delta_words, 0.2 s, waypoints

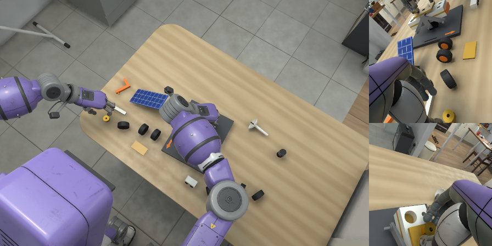R 71 942 356, 0 100 0, 96 0 28, 20, tips 15 30 124, 24 65 125, 6 65 124, -10 40 65. L -304 981 400, 0 100 1, -100 0 -9, 38, tips 15 -20 124, 24 -73 126, 6 -73 125, -10 -41 66. Base. Camera 1058, 0 94 34, 100 0 0

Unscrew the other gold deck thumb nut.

R right 2 up 1 near 1 ccw 25 close 18t501508498i499498500m499497499r500500498 L right 0t500499500i500501500m500500500r500500500 B500500500
